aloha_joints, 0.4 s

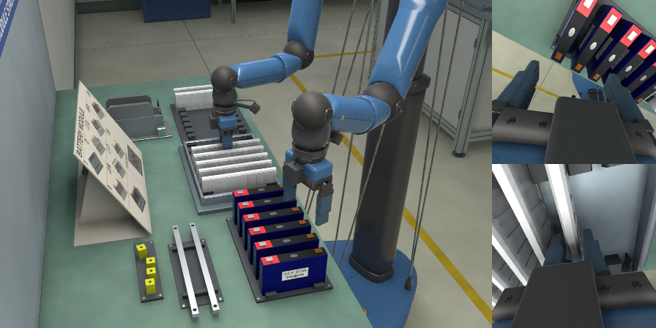R joints -11 3 96 0 -99 31, 446 -148 51, 0 0 -100, -35 -94 0, 28. L joints 16 29 85 0 -115 -16, 574 359 198, 0 0 -100, 0 -100 0, 94. Torso joints 832. Base. Camera 1218 1067 895, -48 -70 -53, -82 57 0
[0.283, 0.511, 1.487, 0.000, -1.999, -0.283, 1.00, -0.183, 0.047, 1.683, 0.001, -1.733, 0.540, 0.29, 0.832, 0.000, 0.000, 0.000]

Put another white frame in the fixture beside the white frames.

[0.283, 0.511, 1.488, 0.000, -1.999, -0.283, 1.00, -0.184, 0.054, 1.768, 0.001, -1.825, 0.540, 0.29, 0.832, 0.000, 0.000, 0.000]
